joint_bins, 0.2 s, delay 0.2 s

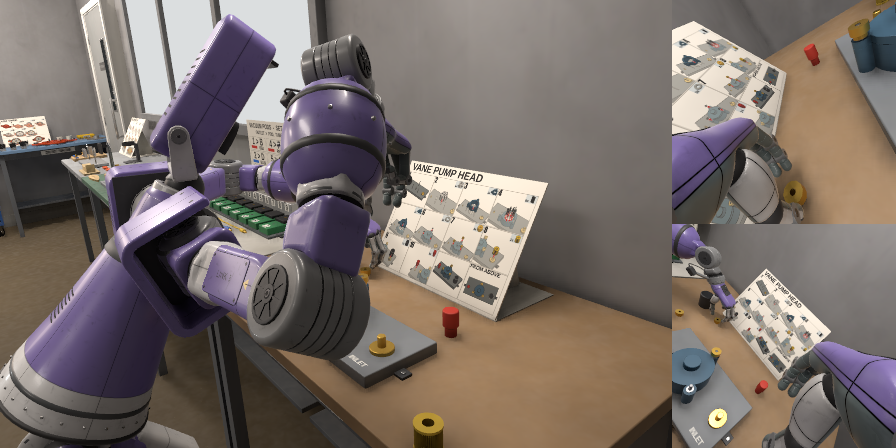R joints 143 86 -53 122 -66 101 -159, 332 -300 322, 0 0 -100, 91 42 0, 52, tips 15 13 124, 23 80 125, 6 81 125, -10 40 66. L joints 119 52 -92 100 97 -50 -15, 545 124 42, 0 0 -100, -50 87 0, 39, tips 15 -20 125, 23 -73 125, 6 -74 125, -10 -40 66. Torso joints 354. Base. Camera -54 -909 517, 43 85 -30, 88 -47 -7

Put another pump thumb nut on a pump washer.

128 128 128 128 128 128 128 140 128 128 128 128 128 128 128 128 128 128 128 128 123 128 127 127 124 133 126 110 128 128 128 128 128 128 128 128 128 128 128 128 128 128 128 128
